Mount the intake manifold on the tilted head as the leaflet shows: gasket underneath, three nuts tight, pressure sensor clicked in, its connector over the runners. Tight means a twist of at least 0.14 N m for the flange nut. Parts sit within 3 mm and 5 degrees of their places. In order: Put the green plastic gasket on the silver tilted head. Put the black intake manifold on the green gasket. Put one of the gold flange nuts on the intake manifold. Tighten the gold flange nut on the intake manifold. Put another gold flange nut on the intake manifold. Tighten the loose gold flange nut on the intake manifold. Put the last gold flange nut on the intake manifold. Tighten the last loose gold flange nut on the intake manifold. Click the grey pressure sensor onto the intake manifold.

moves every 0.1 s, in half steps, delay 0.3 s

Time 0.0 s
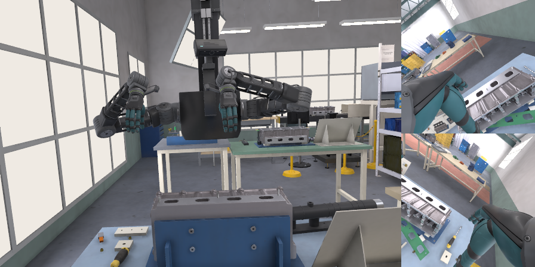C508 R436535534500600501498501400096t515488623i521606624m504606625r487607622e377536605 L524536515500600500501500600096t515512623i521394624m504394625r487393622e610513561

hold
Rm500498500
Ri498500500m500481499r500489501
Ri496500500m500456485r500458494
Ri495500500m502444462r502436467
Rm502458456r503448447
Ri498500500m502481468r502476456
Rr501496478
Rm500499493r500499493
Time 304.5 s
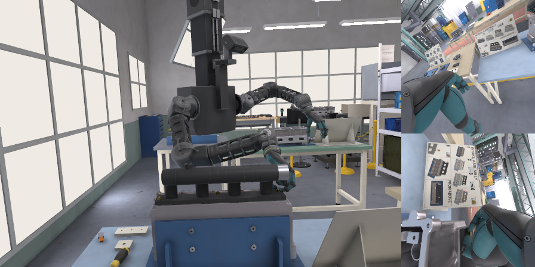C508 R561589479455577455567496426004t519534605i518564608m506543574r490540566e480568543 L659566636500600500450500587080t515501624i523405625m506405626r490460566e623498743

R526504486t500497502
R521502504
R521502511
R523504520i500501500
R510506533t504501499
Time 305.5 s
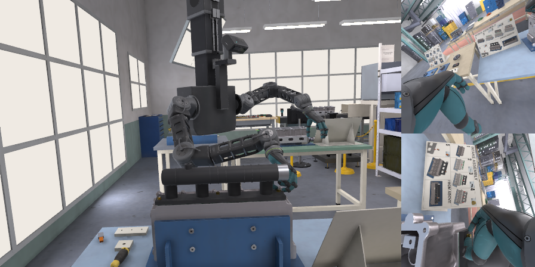C508 R563590479454577455567496426005t517532606i518562608m506543574r490540566e482568543 L659566636500600500450500587080t515501624i523405625m506405626r490460566e623498742

R487504468t498500502i500496500
R510504466t498500502i500495500
R525504487t499499502
R524502503
R521504511t501500501
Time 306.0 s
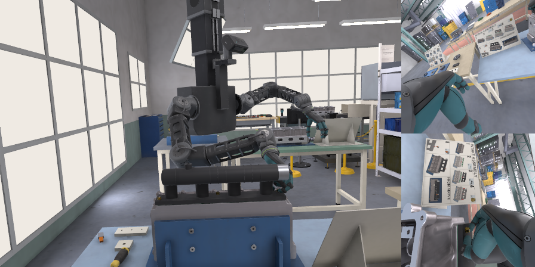C508 R558590476454577455567497425005t519533605i518562608m506543574r490540566e480568543 L659566636500600500450500587080t515501624i523405625m506405626r490460566e623498742

R523504520i499501500
R510506533t503502499i499502500
R494506539t505502498e479508503
R483506520t506502498
R477506495
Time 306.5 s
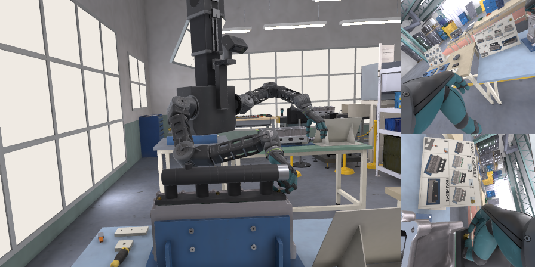C508 R562589475453576455566497425006t514530608i518560608m506543574r490540566e484567543 L659566636500600500450500587080t515501624i523405625m506405626r490460566e624498742

R473506483t501500500i500499500
R472506480i500498500
R480506475t498500502
R497506479t499499502i501496499
R506504490t499498502
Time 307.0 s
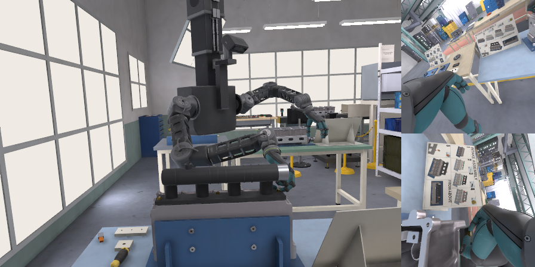C508 R561590479455577455567496426006t520533604i517564608m506543574r490540566e480568543 L660566636500600500450500587080t515501624i523405625m506405626r490460566e623498743

hold
Rt500499502
Ri499500500
hold
hold
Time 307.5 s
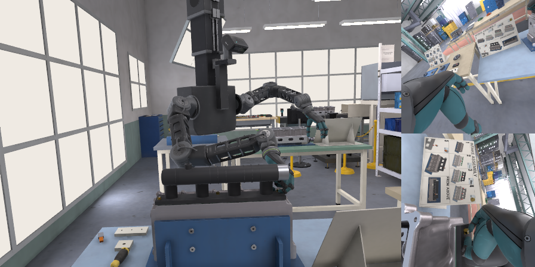C508 R559590475454577455567497425004t517533606i518561607m506543574r490540566e480567543 L659566636500600500450500587080t515501624i523405625m506405626r490460566e623498742

R505504492t502498501i500501500
R513504487
R518504495
R520502506t503499502i500501501
R522502514
R522504521t504501501
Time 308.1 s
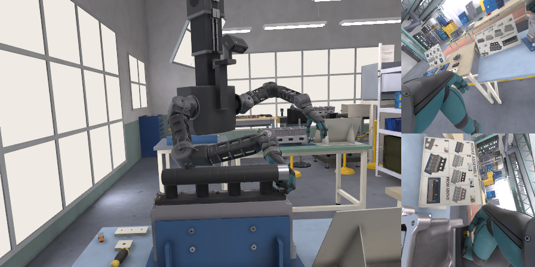C508 R560590474454576455567497426005t516532606i518561607m506543574r490540566e481567542 L659566636500600500450500587080t515501624i523405625m506405626r490460566e624498742

R510506533t506501499
R494506539t507503498
R483508520t507503498
R477506495
R475506484
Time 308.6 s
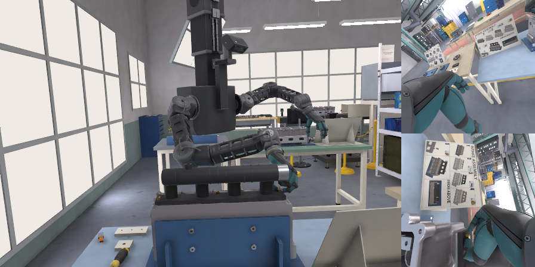C508 R563590478454577455567496426006t516531607i518562608m506543574r490540566e483568543 L659566636500600500450500587080t515501624i523405625m506405626r490460566e623498742

R473506478t501500500
R487506468t499499502i500497500
R501506461t498499502i500496499
R520504484t498499502
R521504504t499499501
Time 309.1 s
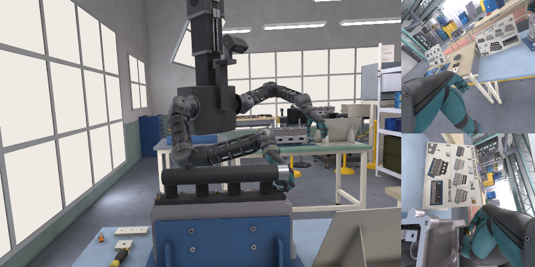C508 R560589478454577455567497426005t521534604i518564608m506543574r490540566e480568543 L660566636500600500450500587080t515501624i523405625m506405626r490460566e623498743

R523504512
R524504518t502501500
R512504529i499500501e499502502
R496506536t505503498
R484506518i500501501
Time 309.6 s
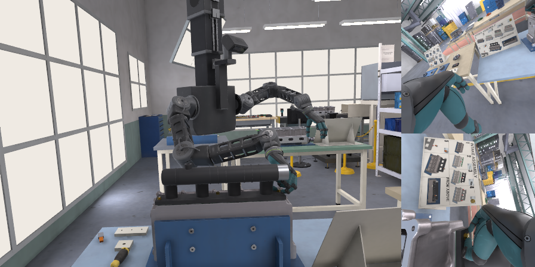C508 R562590475453576455566497425006t515531607i518561607m506543574r490540566e483567543 L659566636500600500450500587080t515501624i523405625m506405626r490460566e624498742

R476506497t503501499
R475506487
R476506482t501499500
R492506476t500498501i500498500
R513504473i499498500
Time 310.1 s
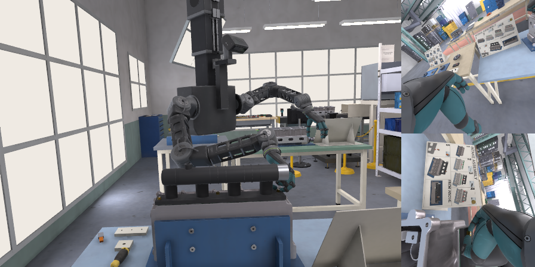C508 R561590479455577455567496426004t519534604i518564608m506543574r490540566e481568543 L659566636500600500450500587080t515501624i523405625m506405626r490460566e623498742

R525504487t499498502
R524502503
R525504513
R525504521i499501501
R511506531
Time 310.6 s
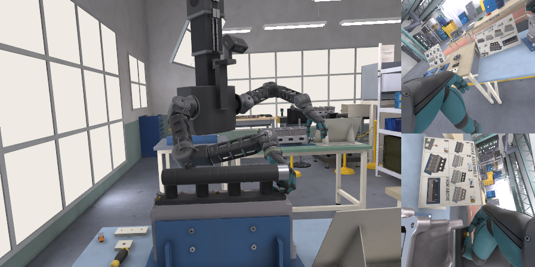C508 R561590475454576455566497425005t517532606i518560607m506543574r490540566e482567543 L659566636500600500450500587080t515501624i523405625m506405626r490460566e624498742

R495506537t505503498
R483506520t504502498
R476506497
R475506484t500500501
R475506479t499500501
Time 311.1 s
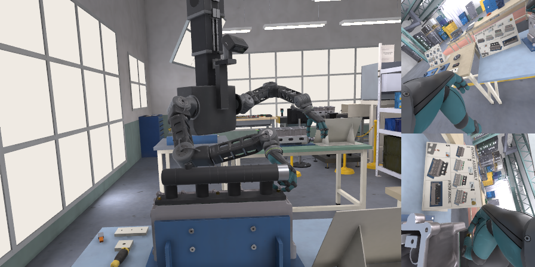C508 R562590480454577455567496426005t518532606i518562608m506543574r490540566e482568544 L659566636500600500450500587080t515501624i523405625m506405626r490460566e623498742

R491506473t498499501i500497499
R513504473t499499501
R525504487t499499502
R523502505
R522502514
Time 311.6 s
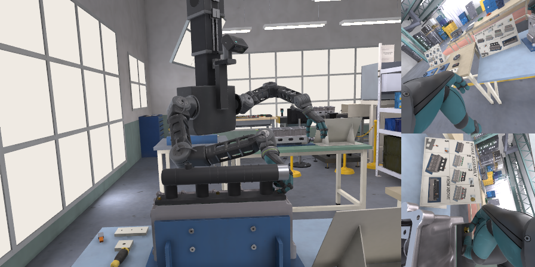C508 R559590475454577455566497425004t517533605i518561607m506543574r490540566e480568543 L659566636500600500450500587080t515501624i523405625m506405626r490460566e624498742

R523504520t503500501
R511504531i499500501e497504501
R494506536t506502498
R481506519t507502498
R476506497t505501499
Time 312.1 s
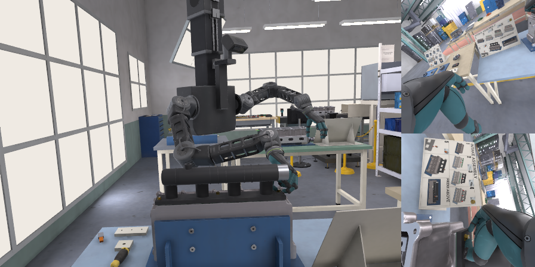C508 R563590476453576455566497425007t513530609i518561608m506543574r490540566e484567543 L659566636500600500450500587080t515501624i523405625m506405626r490460566e624498742

R476506485i500499500
R476508482t502499501i500498499
R492506476
R513506473t500497502i500498499
R525504487
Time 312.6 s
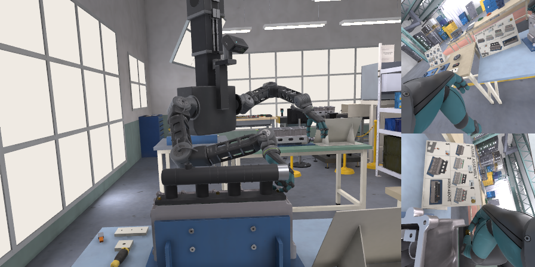C508 R560589478454577455567496426004t520534605i518563609m506543574r490540566e480568543 L659566636500600500450500587080t515501624i523405625m506405626r490460566e623498743

R523504505t501498502
R523504512t502499502
R525504521i500501500
R511506531t505501500
R495508537
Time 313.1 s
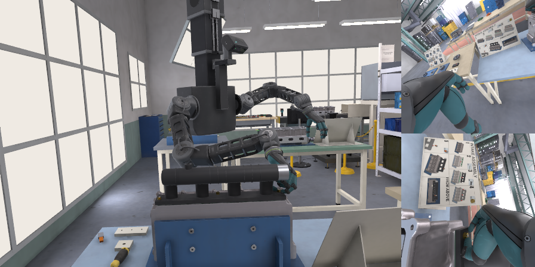C508 R561590475453576455566497425006t516531607i518561608m506543574r490540566e483567543 L659566636500600500450500587080t515501624i523405625m506405626r490460566e623498742

R481508519t506502499
R476506497t505500500i500499500
R476506485
R476506482
R492506476t501497502
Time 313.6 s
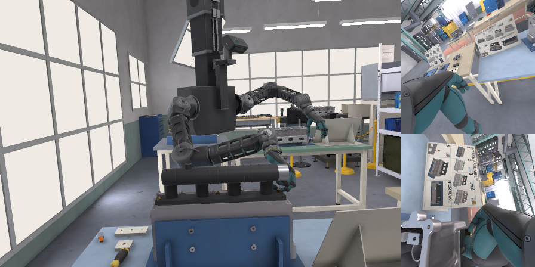C508 R562590480455577455567496426004t519534605i518564608m506543574r490540566e481569544 L659566636500600500450500587080t515501624i523405625m506405626r490460566e623498742

R513506473t500497502i500497499
R525506487t500497503i500499500
R523504505
R523504512
R523506520t503500500
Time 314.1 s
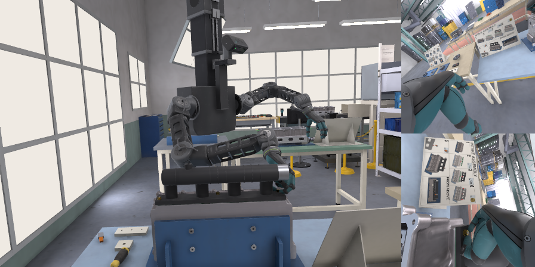C508 R560590475454577456566497425004t518533605i518561607m506543574r490540566e481568543 L659566636500600500450500587080t515501624i523405625m506405626r490460566e623498742

R511506531t505501499e498502503
R495508535t506502498e479506503
R480508516t505501499
R476508497
R475506487
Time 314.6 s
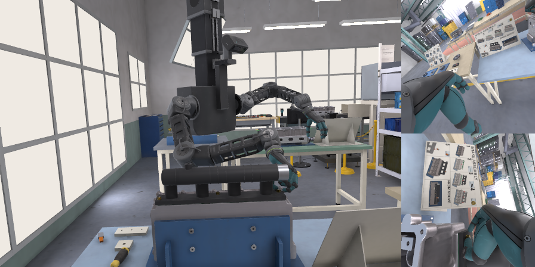C508 R563589479454577455567497426006t517532606i518562608m506543574r490540566e484568543 L659566636500600500450500587080t515501624i523405625m506405626r490460566e623498742

R475506484t501498501
R485506483i500498499
R501506484t500498501
R508506488
Rt500499501
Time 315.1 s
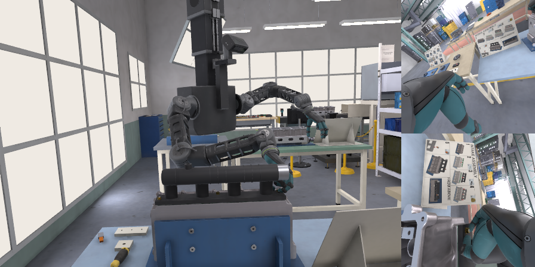C508 R558590477454577455567497425004t520533605i518562608m506543574r490540566e479568543 L659566636500600500450500587080t515501624i523405625m506405626r490460566e623498742

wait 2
Rt500499501
Ri500500501
hold
R499504502
R501504503500496500500t500499501i500501501
R509502508501480503500
R516502512501466503500
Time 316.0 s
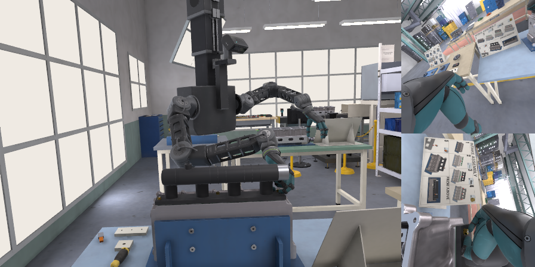C508 R559590475454577455567497425005t518532605i518561607m506543574r490540566e480567543 L659566636500600500450500587080t515501624i523405625m506405626r490460566e623498742

R512502510502474501500i499501500
R506504506t499504500i500495500
Rt500504501
R501504503500498500500
R501506503t501498500i501495500
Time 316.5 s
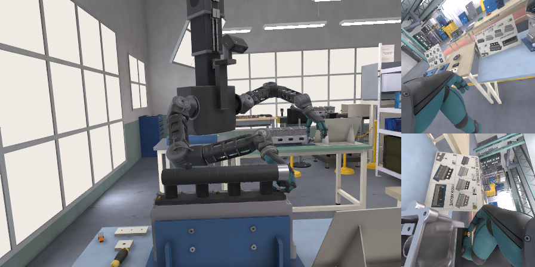C508 R561590476461577449578498437006t518531606i518562608m506543574r490540566e476567542 L659566636500600500450500587080t515501624i523405625m506405626r490460566e624498742

Ri501495500
Ri501495500
Ri500495500
Rt500503499i500497498r500500499
Rt501511495i502491494m500501498r500500497
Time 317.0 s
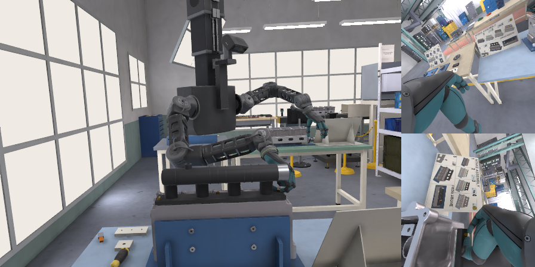C508 R562589476462577448578497438003t518531606i519556608m506543574r490540566e476567542 L659566636500600500450500587080t515501624i523405625m506405626r490460566e623498742

Rt501517492i503486490m501500497
Rt502518490i503483488r500500497
Rt502519489i502482488m500500497r500500497
R501506503500502500500m500500497
Rm500500497r500500497
Rm500500497r500500497
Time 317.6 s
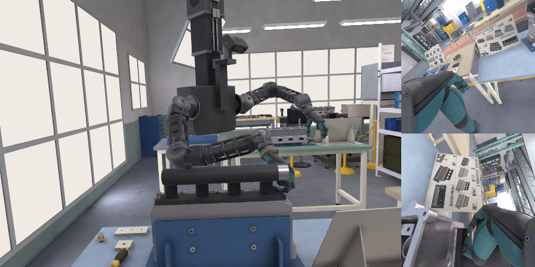C508 R562590476462577448578497438000t516534606i519554607m507543571r490540563e476567542 L659566636500600500450500587080t515501624i523405625m506405626r490460566e624498742

R502506504502502501500
R502506504502506501500t504518489m500500497r500501497
R501506503498522499500
R501506503496538500500m500500497
R502506504496548500500m500501498r500501499
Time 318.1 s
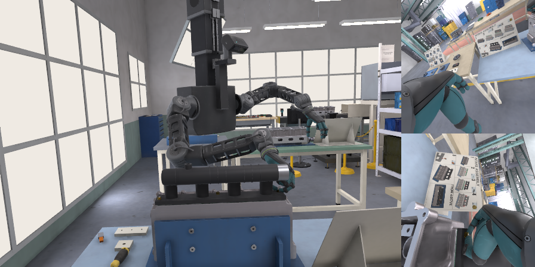C508 R562589476461577449577497436000t516535606i519554607m506543567r490541559e476567542 L659566636500600500450500587080t515501624i523405625m506405626r490460566e624498742

R501506506496550500500
R501506506494550501500
R501506506494546501500
R501506506496530502500
Rt505514492i502487492r500501499
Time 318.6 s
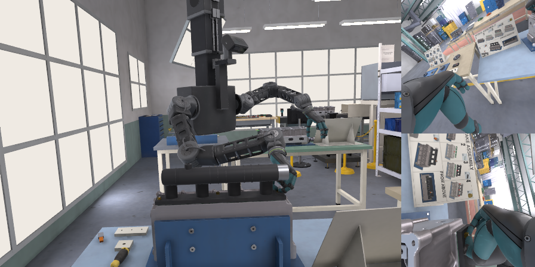C508 R561589477446576463550494413000t515535606i519553607m506544563r490542556e488568544 L659566636500600500450500587080t515501624i523405625m506405626r490460566e624498742

Rt502505498i501495498r500501500
Rt501498501i500501500r500499500
Rt501495501i499503500r500499501
Rt501494501i499505500
Rt503494500i499508500m500499505r500499504
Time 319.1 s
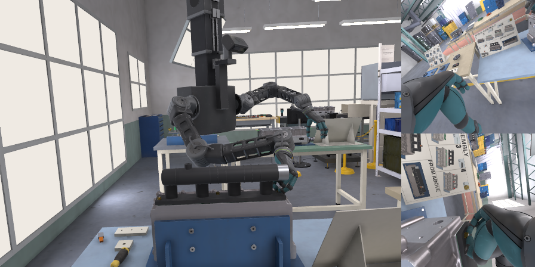C508 R560589477439574472534492406000t513536605i520553607m506544563r490543556e497566546 L659566636500600500450500587080t515501624i523405625m506405626r490460566e624498742

Rt503499500i499509501m500499507r500499505
Rt503501500i498508501m500499507r500499505
R502502501t503500501i499503501m500500507r500499506
R502500501t503502499i500496499m500501504
R500498500501496498500t503505498i502491497m500501499r500501500
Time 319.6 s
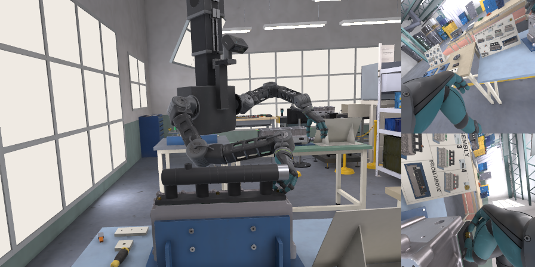C508 R561590477439574472534492406008t515530606i518563607m506543569r490541560e497566546 L659566636500600500450500587080t515501624i523405625m506405626r490460566e623498742

R498498499503478499500t503508497i502489496m500500497r500500497
R495496497504460500500i501493497m500500497r500500497e439508485
R493498493506450499500t500498502i499505503m500500502r500499503
R492500490506452499500t499496502i498507503
R494500491503468499500t499496503i498508503m500500503
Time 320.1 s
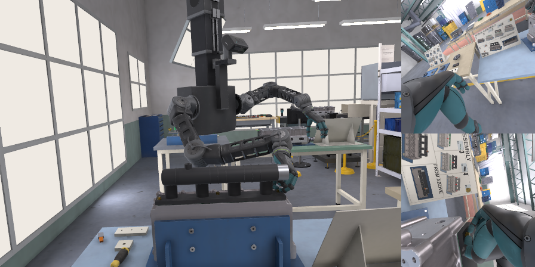C508 R561590477443575467543494410001t518534604i519557605m507543571r490541563e495566545 L659566636500600500450500587080t515501624i523405625m506405626r490460566e623498742

Ri500503501m500500502
Ri500499500
hold
hold
Rt501500500
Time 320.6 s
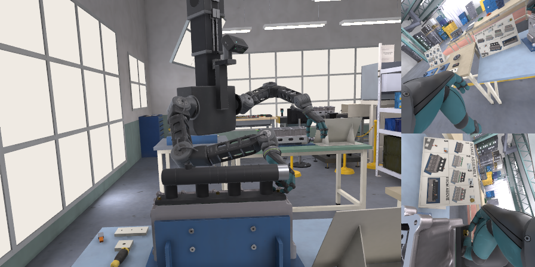C508 R560589476454576455566496425007t517531607i518564608m507543574r490540566e481568543 L659566636500600500450500587080t515501624i523405625m506405626r490460566e623498742

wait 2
R506502506
R511502509
R509504508t501501500
R502506504t501505500i501495500
Rt501505500
Rt501504500i501495500
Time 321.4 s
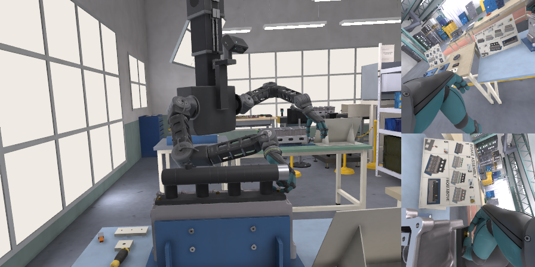C508 R561589476454576455566496425007t517531607i518562608m507543574r490540566e482568543 L659566636500600500450500587080t515501624i523405625m506405626r490460566e623498742

Rt501498500i501495500
Ri500495500
Ri500495500
Rt501501500i500500499
Rt501509496i501494496m500500499r500500499
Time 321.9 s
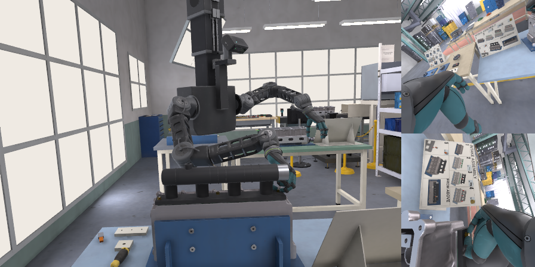C508 R562589477454576455566495425002t517533607i519557608m507543574r490540566e482568543 L659566636500600500450500587080t515501624i523405625m506405626r490460566e623498742

Rt502515492i503488491m500500497r500500497
Rt503519489i504483488
Rm500500497r500500497
Rt503519489i504482488m500500497r500500497
Rm500500497
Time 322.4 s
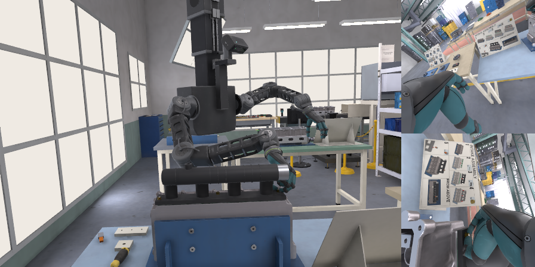C508 R562589477454576455566495425001t517534606i519555608m507544573r490540565e482568543 L659566636500600500450500587080t515501624i523405625m506405626r490460566e623498742

R500506500502502501500m500500497r500500497
hold
R498506499500502500500m500500497r500501497
R497506501499506502500
R499506502497522501500m500500497r500501498
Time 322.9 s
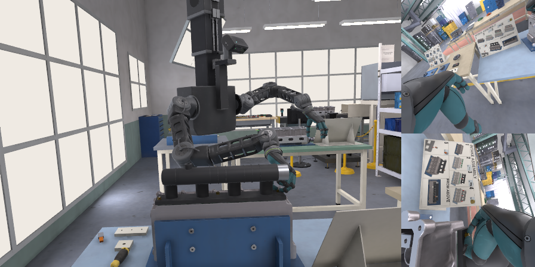C508 R562589477454576455566496425000t516534607i519555608m507544568r490540560e482568543 L659566636500600500450500587080t515501624i523405625m506405626r490460566e623498742

R499506502496538500500
R497506501494546501500t504519488m500501498r500501499
R497506501496548502500
R501506503496548502500
R501504503496546502500m500501499r500501499
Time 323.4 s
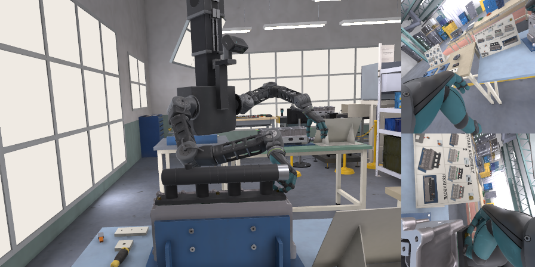C508 R561589477448576461554494416000t515534607i519555608m507544564r490541557e488568544 L659566636500600500450500587080t515501624i523405625m506405626r490460566e623498742

R500504504498530503500
Rt505514492i503487493
Rt502505498i501495498m500499500
Rt500499500i500501500m500499501r500499501
Rt500496500i500503500
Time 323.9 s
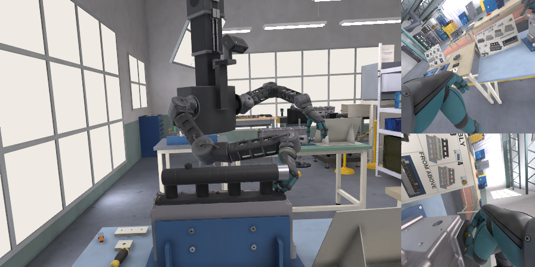C508 R560589477435574481519491402000t514535606i519554607m507545563r490543556e504563547 L659566636500600500450500587080t515501624i523405625m506405626r490460566e623498742

Rt500495500i500504500
hold
Rt500499500i499503500
hold
hold
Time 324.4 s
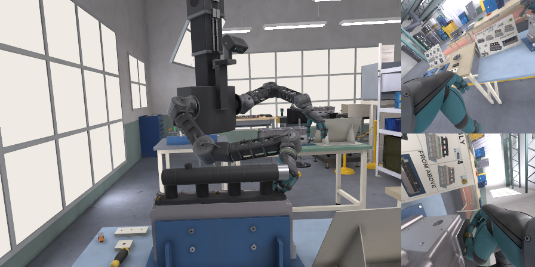C508 R561590478435573481518491402004t514531607i519557607m507544563r490542557e504563547 L659566636500600500450500587080t515501624i523405625m506405626r490460566e623498742

R500500500
R499498497500494500500
R498498496504468498500
R493498496507442497500t501501500i499502500m500500503r500499503e410524481
R490498494507430497500t502501500i500502501m500500506r500499505
R493498493507432500500r500499505
R498500496504454500500t502501500m499500506r500499506
